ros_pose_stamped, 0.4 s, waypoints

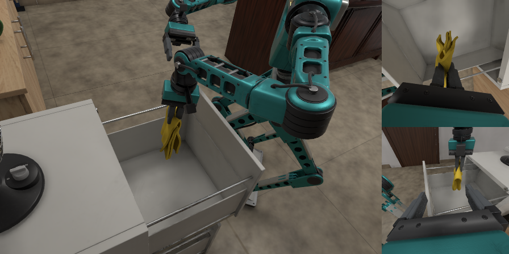R 382 183 802, -44 81 -38, 81 54 21, 94. L 338 410 741, 12 4 -99, 94 32 12, 12. Camera 195 942 1326, 11 -66 -74, -95 -28 11
right_pose: {position: {x: 0.3818, y: 0.1832, z: 0.8017}, orientation: {x: -0.339, y: -0.758, z: -0.337, w: 0.444}}
right_gripper: {position: 0.0940}
left_pose: {position: {x: 0.3377, y: 0.4100, z: 0.7411}, orientation: {x: 0.580, y: 0.812, z: 0.050, w: 0.036}}
left_gripper: {position: 0.0121}

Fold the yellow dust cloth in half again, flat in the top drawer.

right_pose: {position: {x: 0.3715, y: 0.1991, z: 0.8094}, orientation: {x: -0.375, y: -0.692, z: -0.374, w: 0.492}}
left_pose: {position: {x: 0.3325, y: 0.3896, z: 0.7852}, orientation: {x: 0.590, y: 0.806, z: 0.029, w: 0.022}}
left_gripper: {position: 0.0101}
